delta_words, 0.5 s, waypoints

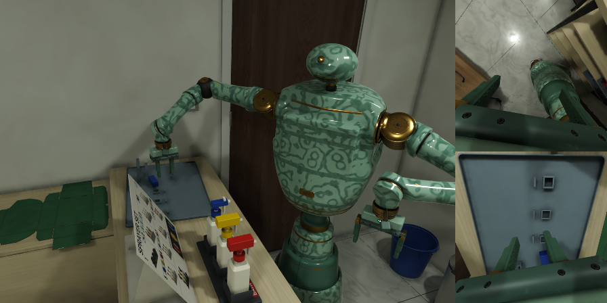R -256 704 1279, 1 100 0, -88 0 -47, 45. L 468 703 827, 0 100 0, -82 0 58, 110. Base. Camera 1694, 1 42 91, 100 -1 0

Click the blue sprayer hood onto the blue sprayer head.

R left 66 down 44 away 98 tipaway 0 L right 0 B500500500
